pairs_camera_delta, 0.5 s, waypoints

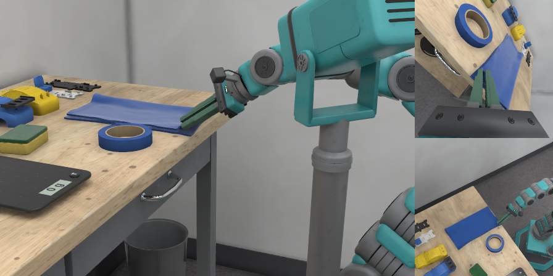R -44 -36 1287, -75 45 48, -16 -84 52, 5. Camera 1325, 0 -94 -33

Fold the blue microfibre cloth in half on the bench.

position x=-1 y=+1 z=+1 rotation rx=-0.1 ry=+0.0 rz=-0.1 grip=+2
